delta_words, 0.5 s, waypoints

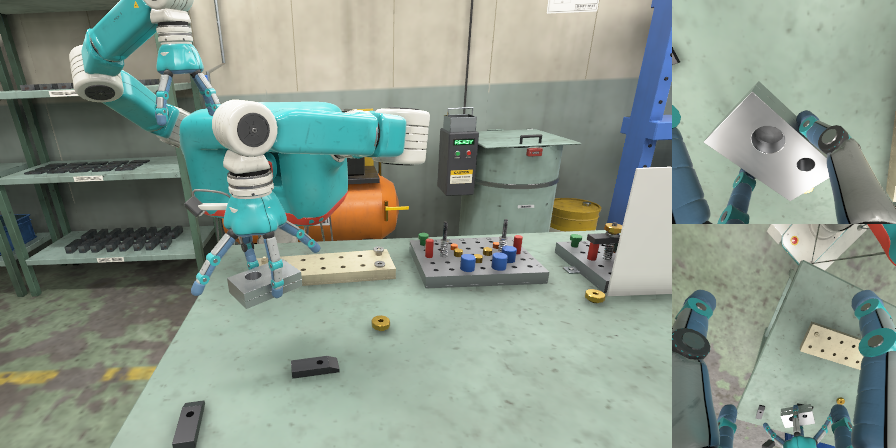R -292 73 807, 0 100 0, 93 0 -36, 126, tips 0 -73 123, 72 0 123, 0 72 123, -72 0 123. L -121 280 524, 0 100 0, -61 0 79, 51, tips 0 23 130, 95 0 109, 0 -41 130, -97 0 107. Base. Camera 395, -1 36 93, 100 4 0

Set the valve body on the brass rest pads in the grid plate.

R right 0 tipaway 0 L right 102 up 18 away 40 ccw 34 close 15t500490497i503500497m500516498r499500499 B500500500
